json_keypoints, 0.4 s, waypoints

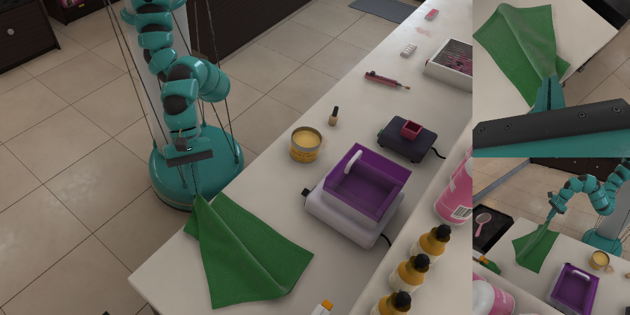R 611 -510 964, 49 -33 -81, -51 -86 4, 2. Camera 1027 -830 1683, -43 49 -76, 76 65 -1
{"arm": {"points": [552.4, -471.1, 1061.4, 616.9, -500.6, 964.0, 605.6, -520.0, 964.9]}}

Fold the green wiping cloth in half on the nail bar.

{"arm": {"points": [549.9, -460.9, 1047.3, 616.3, -481.5, 949.0, 611.3, -500.6, 951.7]}}
